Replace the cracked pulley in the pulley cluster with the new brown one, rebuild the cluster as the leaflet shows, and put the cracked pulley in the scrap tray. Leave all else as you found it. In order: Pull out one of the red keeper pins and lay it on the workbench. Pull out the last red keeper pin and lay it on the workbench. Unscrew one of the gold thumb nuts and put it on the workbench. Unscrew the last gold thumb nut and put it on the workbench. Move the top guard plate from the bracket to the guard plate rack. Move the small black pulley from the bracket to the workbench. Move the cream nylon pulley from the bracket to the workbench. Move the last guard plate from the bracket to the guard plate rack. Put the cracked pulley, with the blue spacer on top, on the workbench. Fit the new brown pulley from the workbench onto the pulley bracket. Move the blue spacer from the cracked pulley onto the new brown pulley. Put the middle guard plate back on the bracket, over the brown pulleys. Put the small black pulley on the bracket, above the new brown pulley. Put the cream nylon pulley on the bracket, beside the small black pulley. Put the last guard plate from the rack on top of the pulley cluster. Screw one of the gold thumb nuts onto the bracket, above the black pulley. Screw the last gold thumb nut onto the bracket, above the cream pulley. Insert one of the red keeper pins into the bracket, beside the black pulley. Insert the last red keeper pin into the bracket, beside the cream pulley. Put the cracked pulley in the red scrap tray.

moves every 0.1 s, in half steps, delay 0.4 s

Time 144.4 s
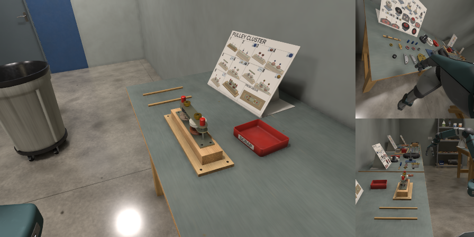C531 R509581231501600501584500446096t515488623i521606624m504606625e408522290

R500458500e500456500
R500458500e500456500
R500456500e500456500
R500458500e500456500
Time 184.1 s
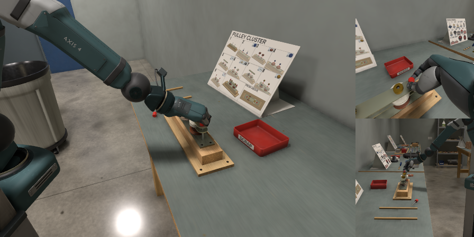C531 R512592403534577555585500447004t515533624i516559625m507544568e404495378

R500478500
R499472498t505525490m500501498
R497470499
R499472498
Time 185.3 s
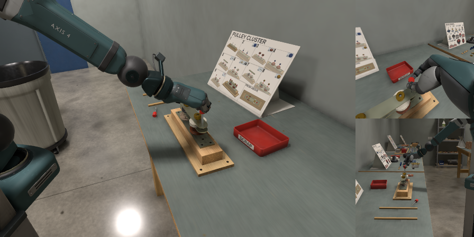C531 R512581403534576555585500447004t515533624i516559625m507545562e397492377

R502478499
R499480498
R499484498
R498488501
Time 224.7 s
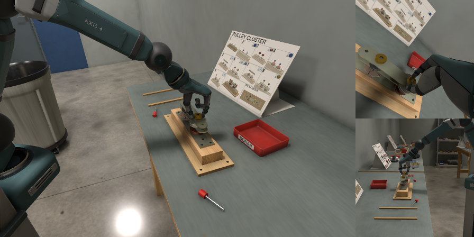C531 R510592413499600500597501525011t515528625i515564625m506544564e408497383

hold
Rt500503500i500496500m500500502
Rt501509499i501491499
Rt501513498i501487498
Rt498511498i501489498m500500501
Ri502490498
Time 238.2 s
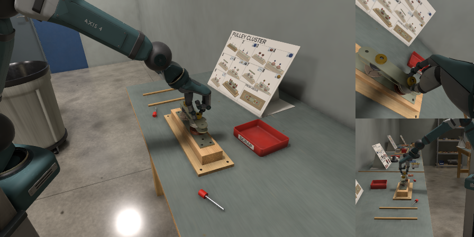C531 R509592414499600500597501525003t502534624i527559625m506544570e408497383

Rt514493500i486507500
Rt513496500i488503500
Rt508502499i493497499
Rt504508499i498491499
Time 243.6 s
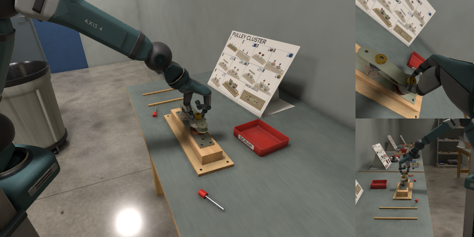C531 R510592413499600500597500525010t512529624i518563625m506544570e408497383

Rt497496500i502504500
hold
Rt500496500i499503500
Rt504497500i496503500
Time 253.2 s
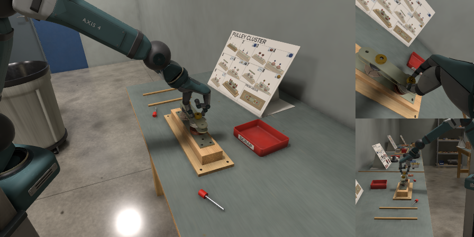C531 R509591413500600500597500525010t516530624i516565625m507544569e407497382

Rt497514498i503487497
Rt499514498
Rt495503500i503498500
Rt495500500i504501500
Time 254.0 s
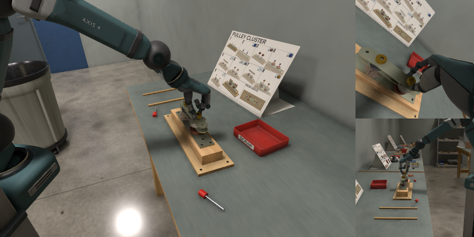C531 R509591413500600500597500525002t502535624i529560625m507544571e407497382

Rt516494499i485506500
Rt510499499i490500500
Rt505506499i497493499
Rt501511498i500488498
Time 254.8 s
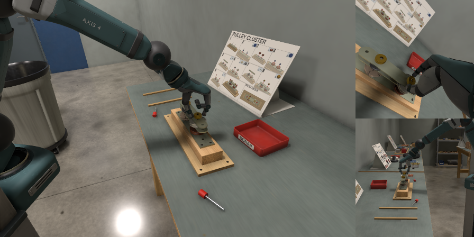C531 R509591413500600500597500525011t516529624i515566625m507544571e407497382

Rt495511498i504489497
Rt495512498i505489497
Rt495513498i504488497
Rt497514498i504487497
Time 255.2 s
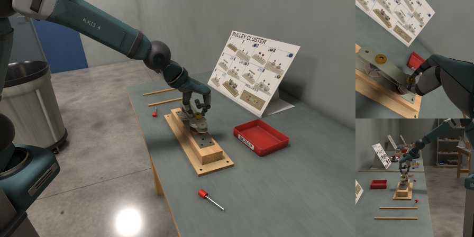C531 R509591413500600500597500525010t515530624i516565626m507544571e407497382

Rt499514498
Rt495504500i503496500
Rt495501500i503500500
Rt495499500i504502500
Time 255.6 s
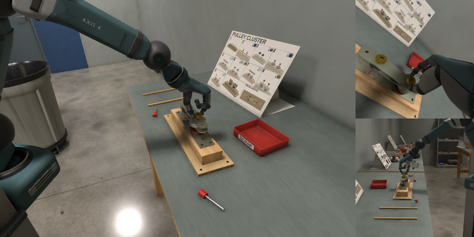C531 R509591413500600500597500525007t508532624i523564626m507544571e407497382

Rt498497499i502503499
Rt505493500i496506500
Rt512491500i488508500
Rt516492500i484507500
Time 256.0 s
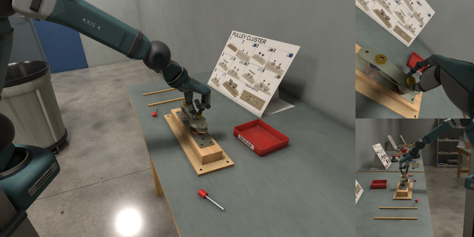C531 R509591413500600500597500525002t500535625i529561626m507544571e407497382

Rt513497499i488502499
Rt508504499i495496499
Rt503510498i500490499
Rt501512498i501488499
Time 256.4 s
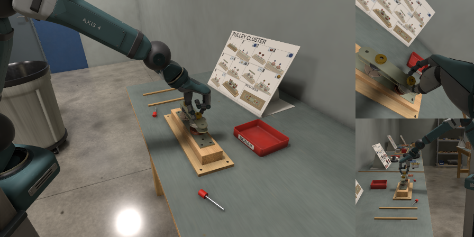C531 R509592413500600500597500525011t504529624i526567626m507544571e407497382

Rt498509498i501490498
Rt497509498i502490498
Rt496509498i503490497
Rt496510498i505490497
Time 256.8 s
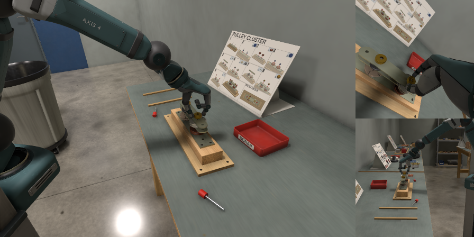C531 R509591413500600500597500525011t517529624i515566625m507544571e407497382

Rt495511498i505489497
Rt495513498i505489497
Rt496513498i504488497
Rt498514498i503487497
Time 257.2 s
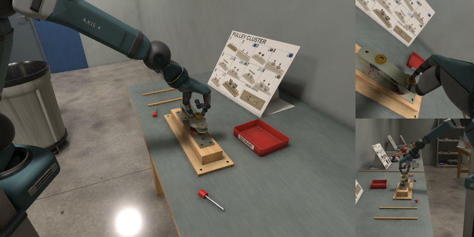C531 R509591413500600500597500525010t514530624i516565625m507544571e407497382

Rt500513498
Rt496502500i503498500
Rt495499500i504502500
hold
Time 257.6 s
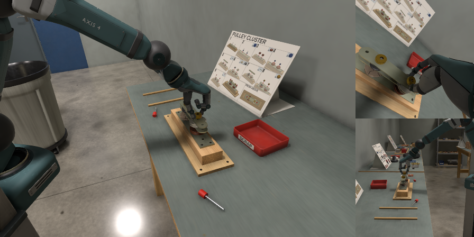C531 R509591413500600500597500525006t506532624i524563625m507544571e407497382

Rt501495500i499505500
Rt509492500i491508500
Rt515492500i485508500
Rt515494500i486505500
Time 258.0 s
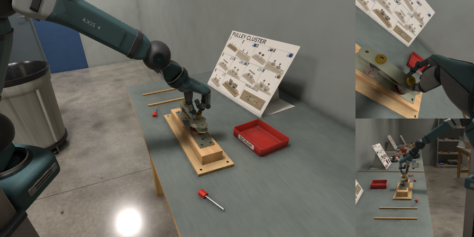C531 R509591413500600500597500525003t500534624i531561625m507544571e407497382

Rt510500499i492498500
Rt504507498i497492499
Rt501512498i501488498
Rt498510498i501489498
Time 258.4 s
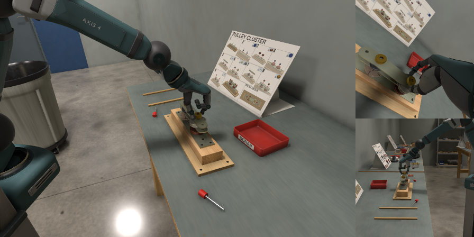C531 R509592413500600500597500525013t507528624i523568625m507544571e407497382

Ri502490498
Rt497509498i503490498
Rt496510498i505490497
Rt495511498i505489497
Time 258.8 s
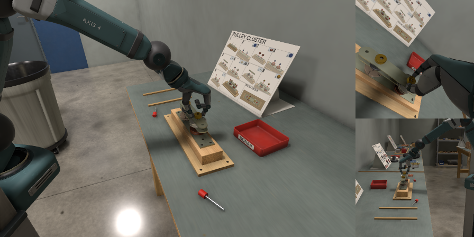C531 R509592413500600500597500525010t517529623i515566625m507544571e407497382

Rt495512498i505489497
Rt496513498i504488497
Rt497513498i503488497
Rt499513498i501488497
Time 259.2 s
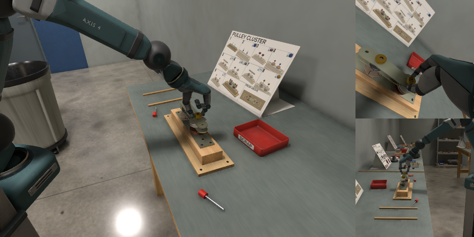C531 R509591413500600500597500525010t514530624i518565626m507544571e407497382

Rt496503500i503497500
Rt495500500i504500500
Rt495498500i504502500
Rt499496500i501504500
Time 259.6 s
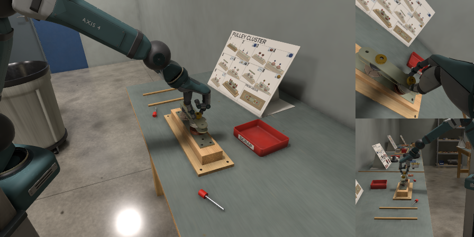C531 R509591413500600500597500525005t505533624i526562625m507544571e407497382

Rt506493500i494507500
Rt513492500i487508500
Rt516493500i484506500
Rt512498500i489501500
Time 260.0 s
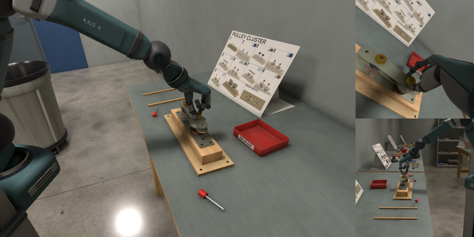C531 R509591413500600500597500525003t499534624i531561625m507544571e407497382

Rt506505499i495495499
Rt502511498i500489498
Rt501512498i502488498
Rt498509498
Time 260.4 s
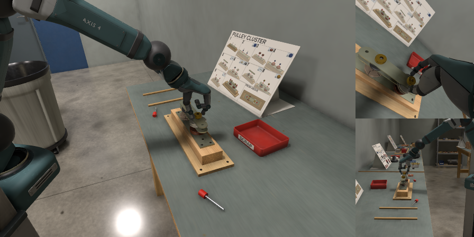C531 R509591413500600500597500525016t513526624i517570625m507544571e407497382

Rt497509498i502490498
Rt496510497i504490497
Rt495511497i505489497
Rt495512497i505489497
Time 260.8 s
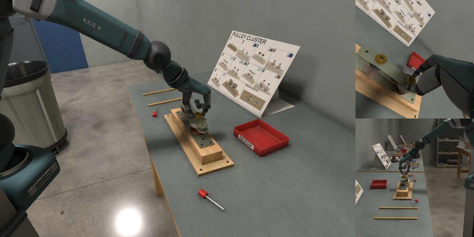C531 R509591413500600500597500525010t516530624i515566625m507544571e407497382

Rt496513498i505488497
Rt497513498i504488497
Rt498513498i502488497
Rt501512498i500488497
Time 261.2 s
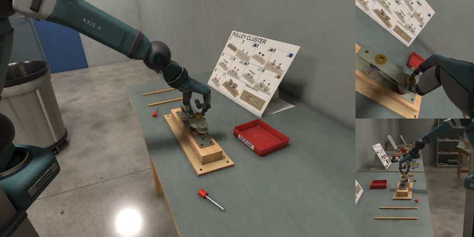C531 R509591413500600500597500525009t512530624i519565625m507544571e407497382

Rt496501500i503499500
Rt495498500i505502500
Rt497497500i503504500
Rt502494500i497506500
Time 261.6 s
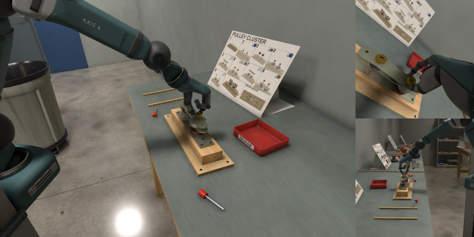C531 R509591413500600500597500525003t504534624i527561625m507544571e407497382

Rt510492500i489508500
Rt516492500i485507500
Rt514496500i487503500
Rt509502500i493497500
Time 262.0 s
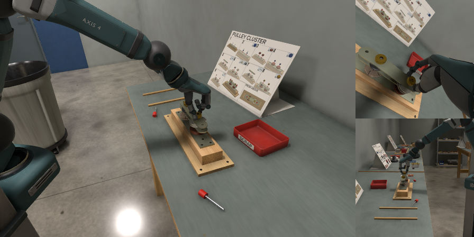C531 R509591413500600500597500525004t499534624i532561625m507544571e407497382

Rt503508499i498491499
Rt501512498i501488498
Rt498510498
Ri502490498
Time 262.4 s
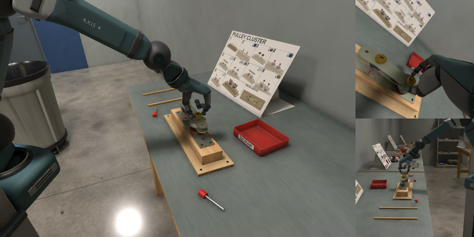C531 R509591413500600500597500525016t513526624i517570625m507544571e407497382

Rt496509498i503490498
Rt496510498i505490498
Rt495511497i505489497
Rt495512498i505488497
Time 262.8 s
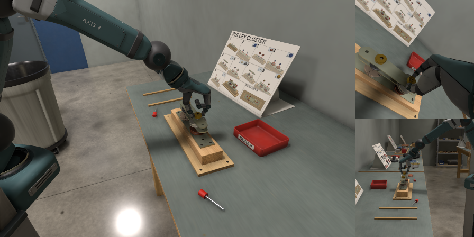C531 R509591413500600500597500525010t516530624i515566625m507544571e407497382

Rt496513498i504488497
Rt498514498i503488497
Rt500513498i501488497
Rt496503500i503498500
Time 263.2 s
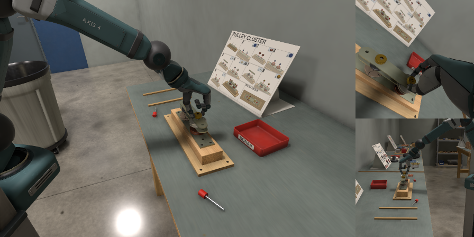C531 R509591413500600500597500525009t511530624i520565626m507544571e407497382

Rt495499500i504501500
Rt495498500i504502500
Rt500495500i500505500
Rt508493500i493507500
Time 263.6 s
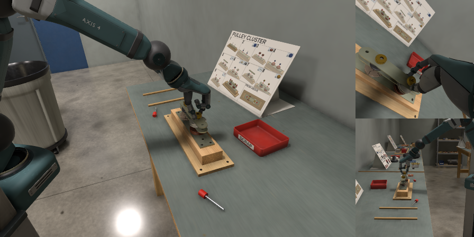C531 R509591413500600500597500525003t503535624i528560625m507544571e407497382

Rt515492500i486508500
Rt516494500i485505500
Rt510499499i490500499
Rt505506499i497493499
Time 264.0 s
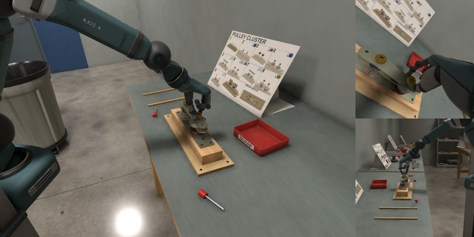C531 R509591413500600500597500525005t498533624i532562625m507544571e407497382

Rt501511498i500489498
Rt499511498i502488498
Rt498509498
Rt497509498i503490498
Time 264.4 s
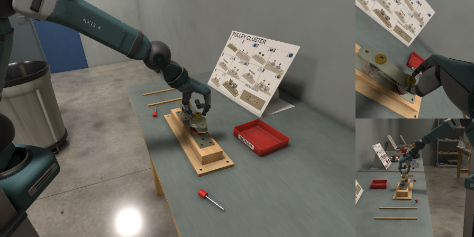C531 R509591413500600500597500525016t515526624i515570625m507544571e407497382

Rt496510498i504490498
Rt496511498i505489498
Rt495512498i505489497
Rt496513498i504488497
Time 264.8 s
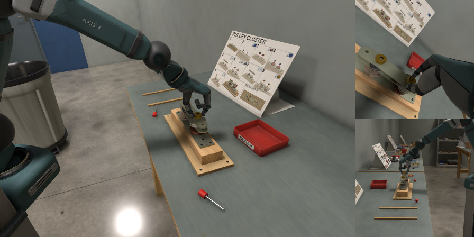C531 R509591413500600500597500525010t516530624i515565625m507544571e407497382

Rt497513498i503488497
Rt499513498i501488497
Rt496503500i503497500
Rt496501500i504500500
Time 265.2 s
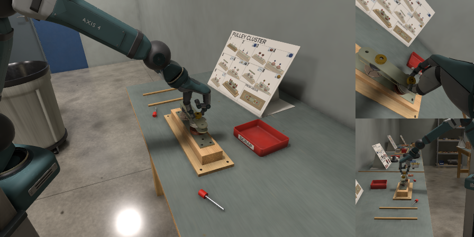C531 R509591413500600500597500525008t510531624i522564626m507544571e407497382

Rt495499500i505502500
Rt498497500i502503500
Rt504493500i496506500
Rt512491500i488508500
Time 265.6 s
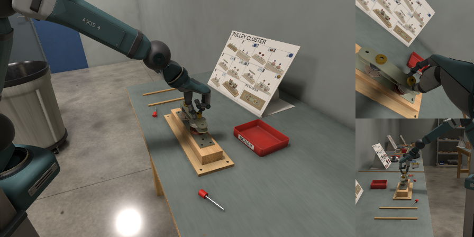C531 R509591413500600500597500525002t502535624i528560625m507544571e407497382

Rt516493500i484507500
Rt513497499i488502499
Rt507504499i494496499
Rt503509498i500490498
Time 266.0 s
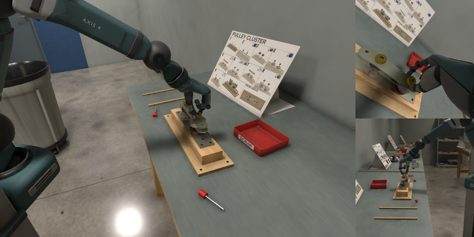C531 R509591413500600500597500525007t500532624i531564626m507544571e407497382

Rt501512498i501488498
Rt498510498
Ri502490498
Rt496510498i503490498
